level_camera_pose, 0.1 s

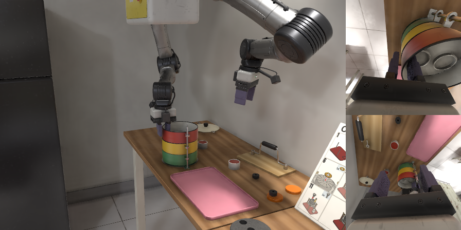R 252 258 1112, -12 99 7, -52 0 -85, 70. L -44 428 1246, 0 100 0, 95 0 30, 22. Base. Camera 562, 0 27 96, 100 1 0
R563565528488599507448500415070 L489607561500600500595500530022 B500500500

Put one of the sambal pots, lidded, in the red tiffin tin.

R567567525488599506453500412073 L489603561
